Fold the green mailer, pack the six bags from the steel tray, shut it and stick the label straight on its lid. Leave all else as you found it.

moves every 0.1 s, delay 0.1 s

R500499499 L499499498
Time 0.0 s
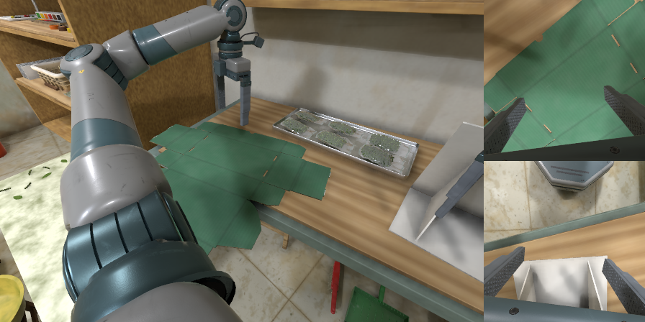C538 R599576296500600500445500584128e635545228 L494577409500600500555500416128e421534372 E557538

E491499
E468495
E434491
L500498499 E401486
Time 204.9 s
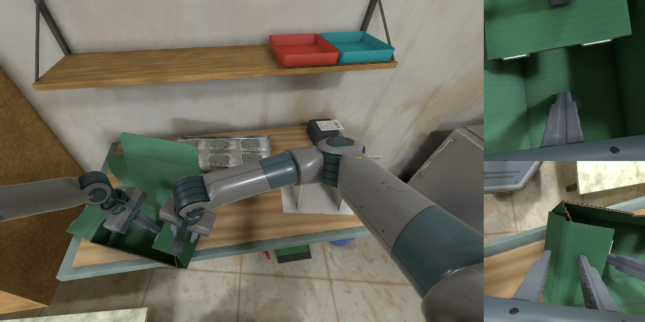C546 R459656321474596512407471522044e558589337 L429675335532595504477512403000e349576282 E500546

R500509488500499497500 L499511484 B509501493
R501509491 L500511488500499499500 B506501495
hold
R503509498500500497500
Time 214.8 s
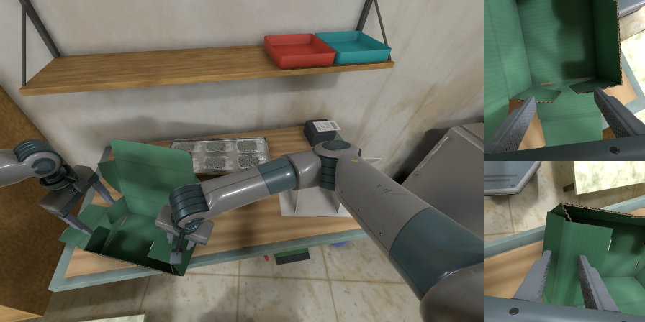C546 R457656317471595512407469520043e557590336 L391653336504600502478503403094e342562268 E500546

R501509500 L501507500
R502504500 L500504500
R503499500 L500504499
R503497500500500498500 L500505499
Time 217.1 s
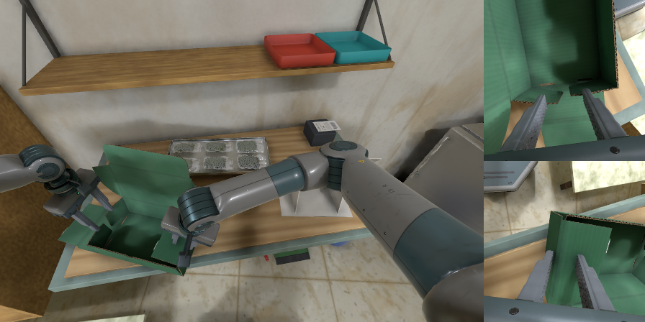C546 R460655317468594514408466520037e561591336 L391656336504600503478504403059e342563268 E500546

L500509496
hold
L500508496
hold
R501502499500500498500
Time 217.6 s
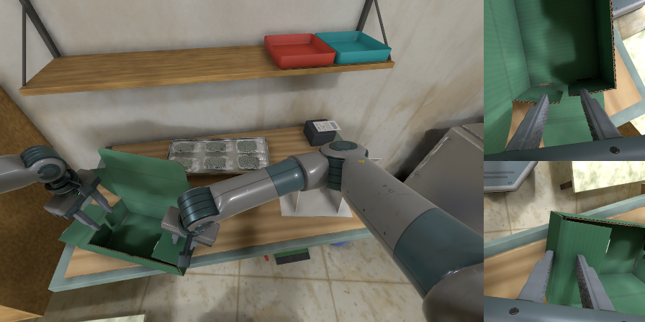C546 R460655317468594514408466520037e561591336 L391656336504600503478503403051e342563269 E500546

R500503499500500497500
R500505500499500496500
R500505500499500495500
R501506500498500494500
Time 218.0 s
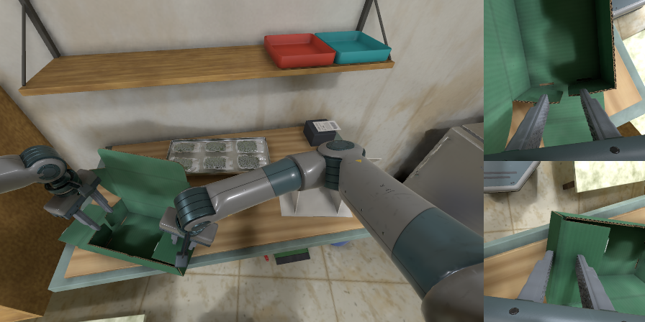C546 R460656317471595513407469520037e559590336 L391656336504600503478503403051e342563268 E500546

R501505500499500493500
R501506500498500492500
R501506500499501492496
R501506500499501493500
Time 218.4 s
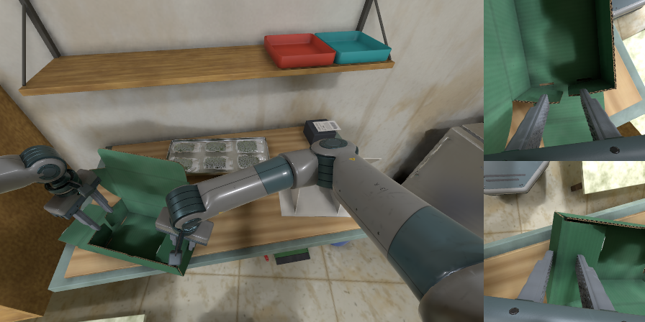C546 R459657317478597512405476520036e555589336 L391656336504600503478503403051e342563268 E500546

R501506500499501493500
R501506500498500494500
R502506500499500494500
R501504499499500496500
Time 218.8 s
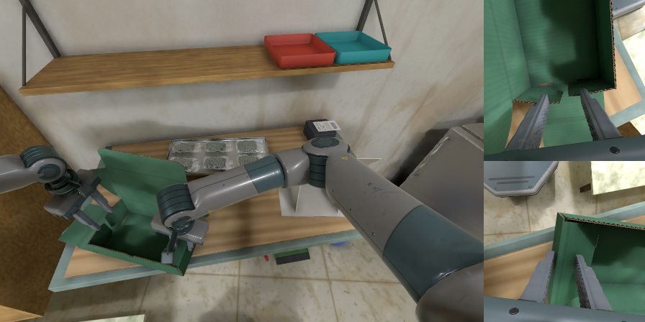C546 R460659317486598510404484521033e550588336 L391656336504600503478503403051e342563268 E500546

hold
R501501499
R502501499500500499500
hold
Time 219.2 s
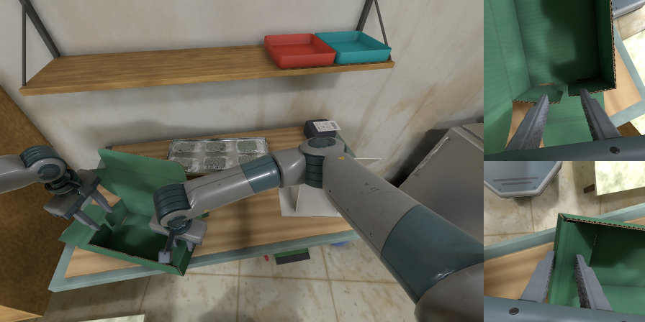C546 R460660317487599510403485522033e549588336 L391656336504600503478503403051e342563268 E500546

hold
R501500500
hold
R501501500500500499500
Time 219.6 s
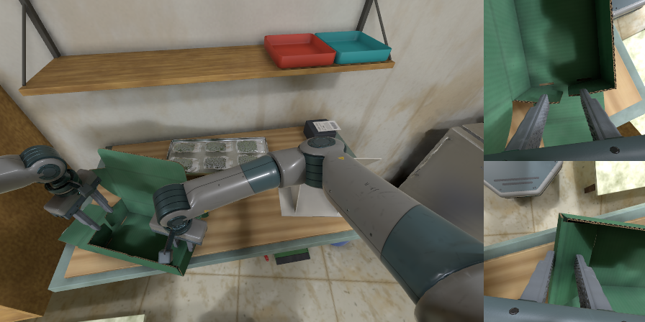C546 R460660317488599510403486522033e548588336 L391656336504600503478503403051e342563268 E500546

R501504500500500497500
R501506499499500495496
R501507499499500494500
R501507499499500494500
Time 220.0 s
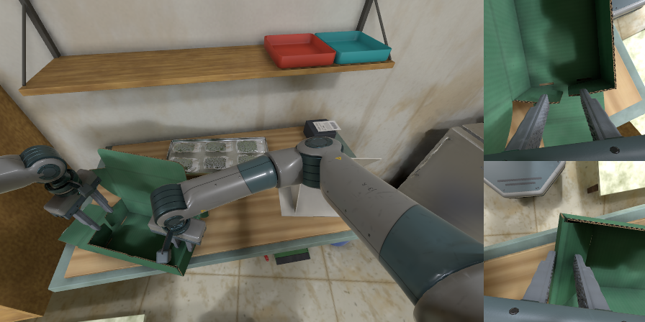C546 R460661317492599509403490522030e546588335 L391656336504600503478503403051e342563268 E500546

R501507499499501495500
R502507499499501496496
R503506499499500497500
R503507500499500497494
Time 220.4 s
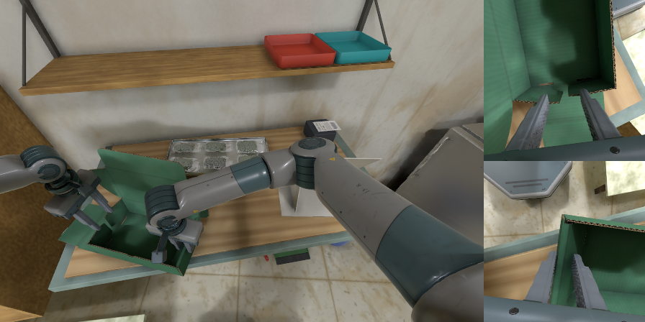C546 R460663317497600508403495523026e543588335 L391656336504600503478503403051e342563268 E500546

R503507499499500497496
R502507500500500497497
R502507499500500497500
R503506499500500498494
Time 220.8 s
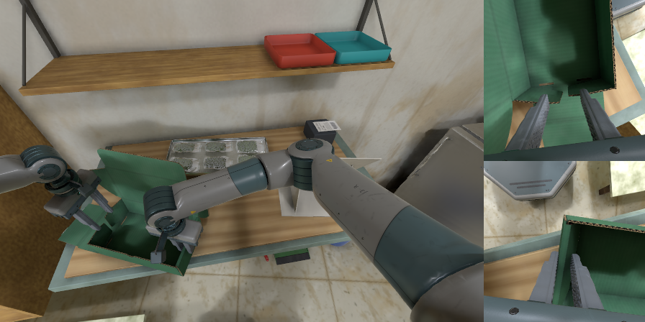C546 R460665317500600507403498523021e542588334 L391656336504600502478503402051e342563269 E500546

R504507499500500498500
R505507498500500498490
R505508498
R505508498500500498490
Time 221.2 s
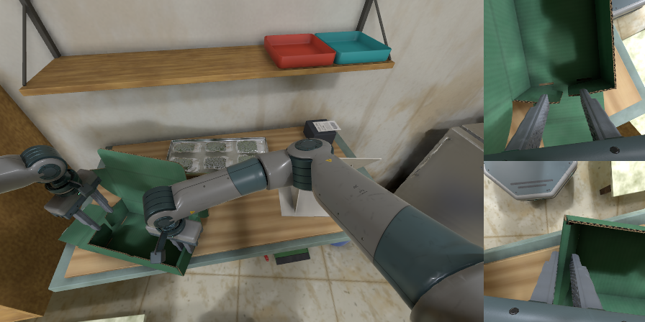C546 R461665317500600507403498523019e542588334 L391657336504600502478503402051e342563269 E500546

hold
hold
R505510499
hold
hold
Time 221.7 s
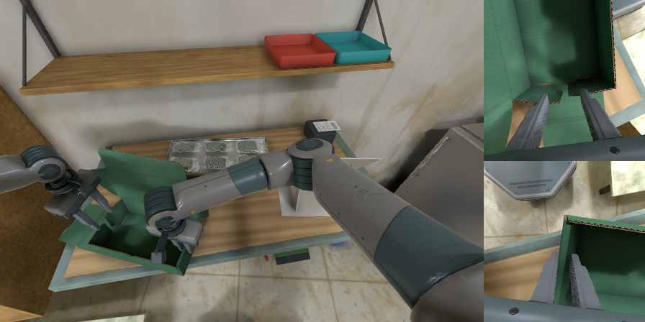C546 R461665317500600507403498523018e542588334 L391656336504600502478503402051e342563269 E500546

R502506499500500498514
R499503500500500498506
R495498501
R496499500500500499504
